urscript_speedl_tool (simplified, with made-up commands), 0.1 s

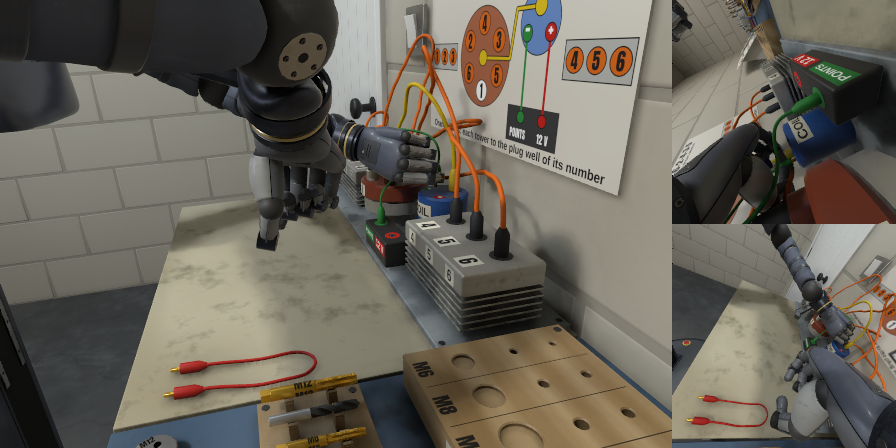R -69 175 407, -17 98 3, 13 0 99, 12, tips 17 28 106, 17 66 108, 6 44 74, -10 40 66, -21 39 60. L 154 199 686, 96 26 14, -14 0 99, 0, tips 18 -36 106, 19 -56 109, 7 -45 63, -10 -44 56, -22 -42 51. Base. Camera 321, -2 37 93, 100 6 0

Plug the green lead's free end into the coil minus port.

right: speedl(in_tool([0.000, 0.000, 0.000, 0.00, 0.00, 0.00]), a=5)
right: rq_move(221)
right: set_thumb([0.000, 0.000, 0.000])
right: set_index([0.000, 0.000, 0.000])
right: set_middle([0.000, 0.000, 0.000])
right: set_ring([0.000, 0.000, 0.000])
right: set_little([0.000, 0.000, 0.000])
left: speedl(in_tool([0.017, 0.007, 0.001, 0.00, 0.00, 0.00]), a=5)
left: rq_move(255)
left: set_thumb([0.000, 0.000, 0.000])
left: set_index([0.000, 0.000, 0.000])
left: set_middle([0.000, 0.000, 0.000])
left: set_ring([0.000, 0.000, 0.000])
left: set_little([0.000, 0.000, 0.000])
set_base([0.000, 0.000, 0.00])
